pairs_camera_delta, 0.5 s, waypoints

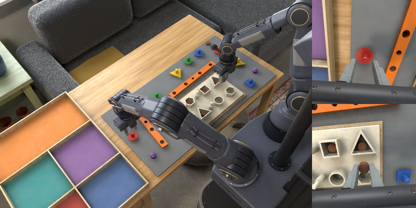R 327 -125 1470, 7 58 81, 75 -56 34, 22. L -114 115 1356, 7 58 81, 75 -56 34, 36. Base. Camera 1233, -7 -58 -81

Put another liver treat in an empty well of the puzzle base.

R: position x=+35 y=+48 z=-2 rotation rx=-0.2 ry=+0.2 rz=-0.1 grip=-3 | L: position x=+0 y=+0 z=+0
